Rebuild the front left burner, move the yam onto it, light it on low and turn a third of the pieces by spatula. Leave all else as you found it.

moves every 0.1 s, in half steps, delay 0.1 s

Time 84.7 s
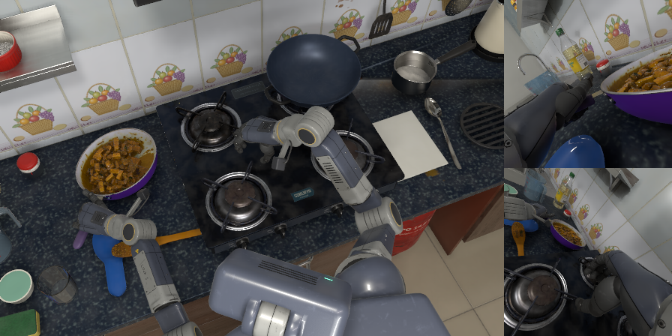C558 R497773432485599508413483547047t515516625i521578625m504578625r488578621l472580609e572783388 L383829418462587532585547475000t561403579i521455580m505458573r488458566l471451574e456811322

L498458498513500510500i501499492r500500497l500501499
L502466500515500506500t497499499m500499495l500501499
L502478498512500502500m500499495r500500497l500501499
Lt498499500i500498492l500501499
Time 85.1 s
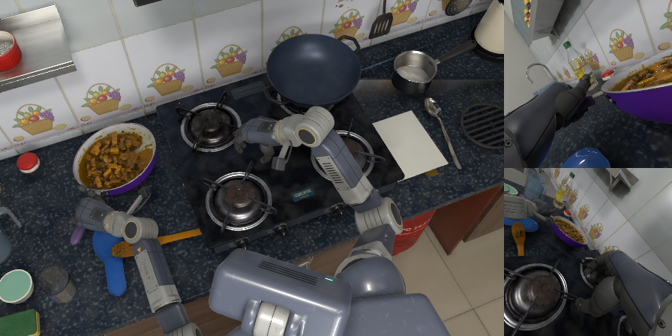C558 R497773431485599508413483547047t515516625i521578625m504578625r488578621l472580609e572783388 L382822418455582534580554476000t556401578i522457578m505459572r488460565l471452573e456811322

Li500498492m500499495r500500497l500501499
L501492496512500496500l500501499
L502492498516500496500i501498492m500499494r500499497l500501499
L502490498515500494500i501498492r500499497l500501499
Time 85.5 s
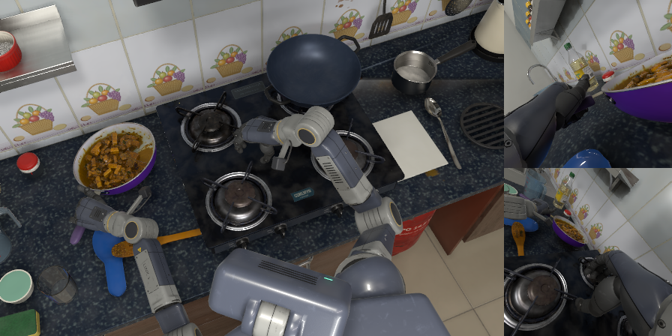C558 R497773432485599508413483547047t515516625i521578625m504578625r488578621l472580609e572783388 L382822418454582535580555476000t554400578i521458577m505460571r488461564l471453572e456811322

L501490496515500494500i501498492l500501499
Lm500498494r500499497l500501499
L501492496513500494500i500498492r500499497l501501499
Ll501501498
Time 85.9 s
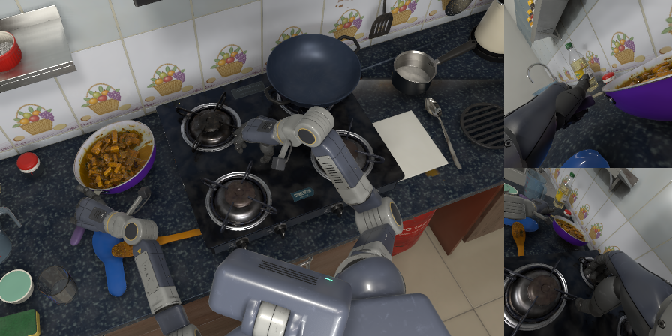C558 R497773431485599508413483547047t515516625i521578625m504578625r488578621l472580609e572783388 L382822418455581537580555478000t554400578i522459577m505461570r488461563l471454570e456811321

Lm500498494r500499497
L501488496512500496500i501498492
L503476494512500500500r500499497l500501499
L503458494514500502500l500501499
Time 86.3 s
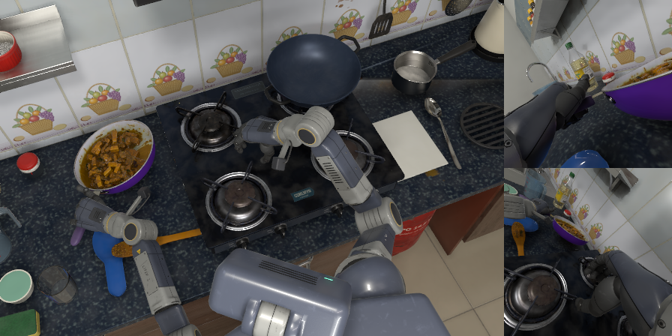C558 R497773432485599508413483547047t515516625i521578625m504578625r488578621l472580609e572783388 L382821418455581538581555478000t554400578i521460576m505461569r488462563l472455569e456811321

L505440493515502504500m500498494r500499497
L505428493515502508500l500500499e507496505
L507426493515502510500r500499496l500500499
L507426491517502510500i500498492l500500499
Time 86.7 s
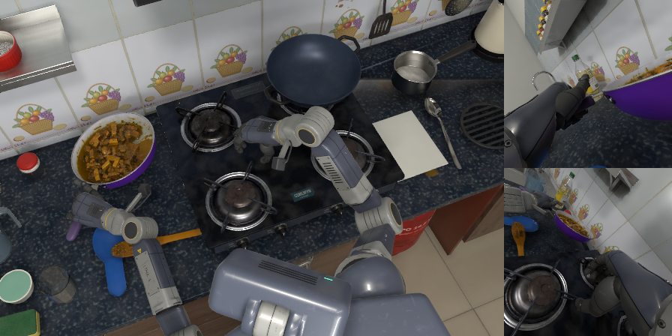C558 R497773431485599508413483547047t515516625i521578625m504578625r488578621l472580609e572783388 L382810418449576541576562479000t554400578i522460575m505462569r489462562l472456568e457811321

L509426489515502508500l500500499
L513426488515502508500m500498494l500500499
L527432488515502508500r500499496l500500499
L543440488515502506500i501497492l500500499
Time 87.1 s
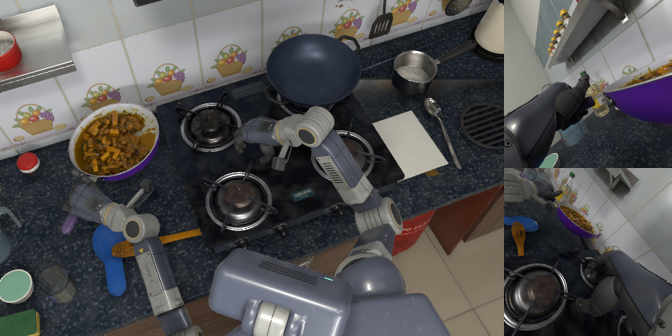C558 R497773431485599508413483547047t515516625i521578625m504578625r488578621l472580609e572783388 L384795416443569544569570480000t554400578i521462574m505462568r489463561l471456567e458811321

L559458486512502502500l500500499
L568474483512500498500i501497492l500500499
L573486485m500497494r500499496l500500499
L575492486i501497492
